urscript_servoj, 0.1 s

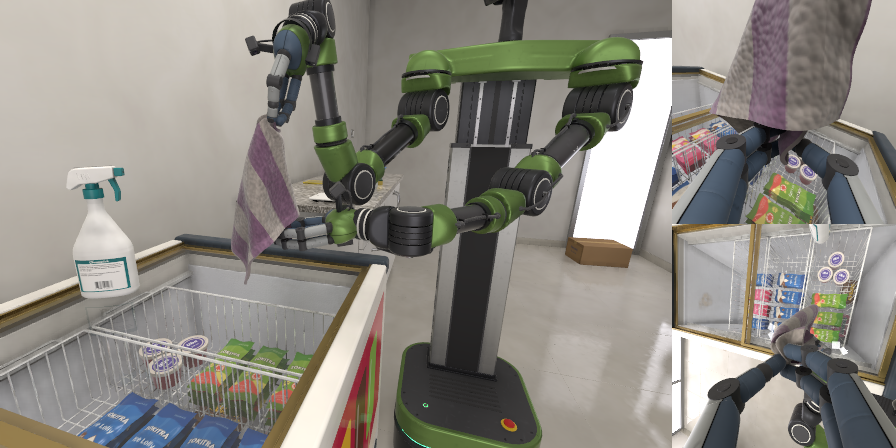R joints 28 54 113 28 -109 158, 617 -449 1204, 35 -15 -92, -92 -23 -32, 0, tips 0 -7 144, 12 8 146, -12 1 146. L joints -40 53 36 89 -65 10, 615 -444 994, 40 -91 -14, -90 -42 12, 0, tips 0 7 146, 12 -6 148, -12 -2 147. Torso joints 512. Camera 1123 -187 1163, -93 -27 -25, -29 96 1
servoj([0.4922, 0.9476, 1.9660, 0.4832, -1.8975, 2.7619]) # right
rq_move(255) # right
set_thumb([0.000, -0.007, 0.144]) # right
set_index([0.012, 0.008, 0.146]) # right
set_middle([-0.012, 0.001, 0.146]) # right
servoj([-0.7049, 0.9289, 0.6313, 1.5487, -1.1415, 0.1814]) # left
rq_move(255) # left
set_thumb([0.000, 0.007, 0.146]) # left
set_index([0.012, -0.006, 0.148]) # left
set_middle([-0.012, -0.002, 0.147]) # left
set_torso([0.512])

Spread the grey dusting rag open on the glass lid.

servoj([0.4926, 0.9476, 1.9663, 0.4841, -1.8972, 2.7623]) # right
set_thumb([0.000, 0.023, 0.125]) # right
set_index([0.012, -0.015, 0.133]) # right
set_middle([-0.012, -0.022, 0.131]) # right
set_thumb([0.000, -0.026, 0.123]) # left
set_index([0.012, 0.023, 0.131]) # left
set_middle([-0.012, 0.023, 0.131]) # left
